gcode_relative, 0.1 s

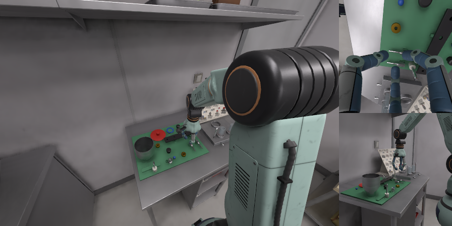R 371 -152 150, 0 -1 -100, 90 -44 0, 29, tips 0 -23 147, 20 11 147, -20 11 147. Base. Camera 48 168 665, 70 -39 -60, -49 -87 0

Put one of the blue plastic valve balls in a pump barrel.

G91 G1 X1.3 Y12.0 Z-6.8 A0.0 B-0.3 C0.5 S29.7
